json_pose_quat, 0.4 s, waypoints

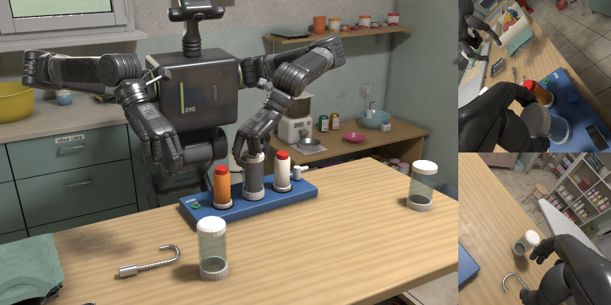R 581 -272 203, 0 0 -100, 94 34 0, 50, tips 15 14 124, 24 79 126, 6 80 125, -10 40 66, -21 39 59. L 514 -24 138, 0 0 -100, -9 100 0, 49, tips 15 -13 124, 24 -77 125, 6 -77 125, -10 -43 56, -22 -42 51. Camera 1400 -473 576, -85 37 -39, 41 91 -3
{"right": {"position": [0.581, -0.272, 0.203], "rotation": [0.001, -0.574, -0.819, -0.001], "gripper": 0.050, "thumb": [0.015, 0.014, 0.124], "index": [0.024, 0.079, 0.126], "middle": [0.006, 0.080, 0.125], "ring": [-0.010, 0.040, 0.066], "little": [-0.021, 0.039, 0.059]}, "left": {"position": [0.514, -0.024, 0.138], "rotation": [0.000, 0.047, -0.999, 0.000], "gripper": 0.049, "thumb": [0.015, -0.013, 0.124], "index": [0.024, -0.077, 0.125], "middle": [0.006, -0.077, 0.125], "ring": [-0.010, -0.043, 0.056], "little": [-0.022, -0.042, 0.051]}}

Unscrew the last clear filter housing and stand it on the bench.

{"right": {"rotation": [-0.002, -0.577, -0.817, -0.001], "gripper": 0.049, "index": [0.024, 0.080, 0.126], "ring": [-0.010, 0.040, 0.067]}, "left": {"rotation": [0.001, 0.192, -0.981, -0.001], "gripper": 0.035, "thumb": [0.018, -0.049, 0.115], "index": [0.022, -0.059, 0.121], "middle": [0.005, -0.061, 0.121], "ring": [-0.011, -0.042, 0.056], "little": [-0.021, -0.042, 0.051]}}
